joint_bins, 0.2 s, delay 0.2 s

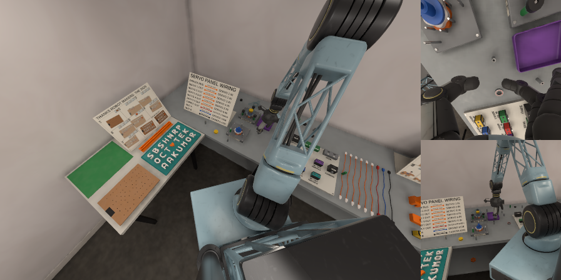R joints 38 35 3 118 -3 27 34, 522 -334 92, 1 0 -100, 39 -92 0, 43, tips 0 -35 158, 30 124 158, 0 32 160, -30 124 157. Torso joints 502. Base. Camera 9 186 872, 54 -13 -83, -24 -97 0

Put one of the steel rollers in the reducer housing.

137 139 127 107 129 136 118 72 128 128 128 128 128 128 128 128 128 128 128 128 128 128 128 128
